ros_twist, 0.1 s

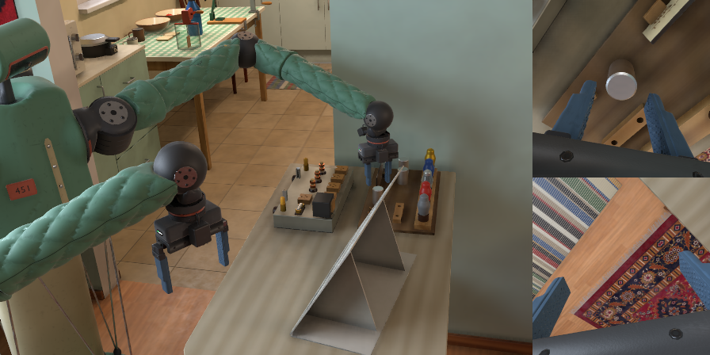R 797 67 330, 0 0 -100, 0 100 0, 110. L 461 907 91, 0 0 -100, 45 89 0, 50. Base. Camera 1647 -378 972, -73 53 -44, 62 78 -8

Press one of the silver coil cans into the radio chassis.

right_twist: {linear: {x: 0.000, y: 0.000, z: 0.000}, angular: {x: 0.00, y: 0.00, z: 0.00}}
right_gripper: {position: 0.110}
left_twist: {linear: {x: 0.000, y: 0.000, z: 0.000}, angular: {x: 0.00, y: 0.00, z: 0.00}}
left_gripper: {position: 0.050}
cmd_vel: {linear: {x: 0.000, y: 0.000}, angular: {z: 0.00}}
